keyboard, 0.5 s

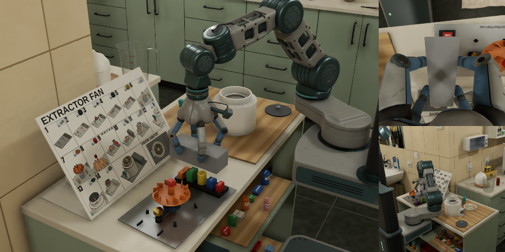R 14 678 1132, 0 100 1, -99 0 -15, 82, tips 0 -50 157, 51 0 157, 0 51 157, -50 0 157. Base. Camera 797, -1 47 88, 100 1 0

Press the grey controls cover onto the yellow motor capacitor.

> a8 f13 s11 x14
